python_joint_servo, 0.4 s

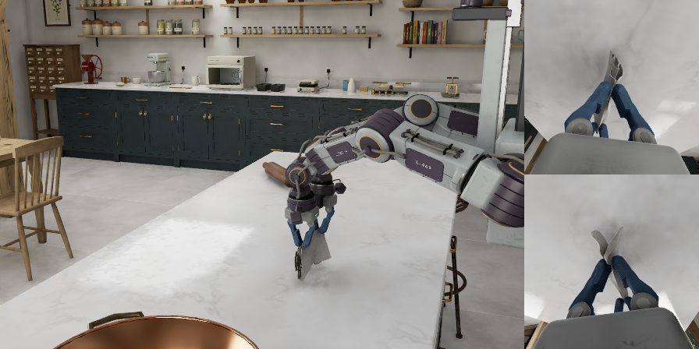R joints 111 -7 36 56 41 -49 -103, 499 -60 1032, 0 9 -100, -100 0 0, 2. L joints 112 -10 31 56 35 -51 -98, 500 51 1032, 0 -8 -100, 100 0 0, 1. Torso joints 582. Base. Camera -6 1250 1524, 44 -86 -24, -89 -46 0
right.servo_j([1.944, -0.128, 0.621, 0.976, 0.717, -0.860, -1.803])
right.gripper.move(0.002)
left.servo_j([1.960, -0.170, 0.549, 0.979, 0.605, -0.893, -1.705])
left.gripper.move(0.001)
torso.move(0.582)
base.move(0.000, 0.000, 0.000)

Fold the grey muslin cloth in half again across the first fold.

right.gripper.move(0.004)
left.gripper.move(0.000)
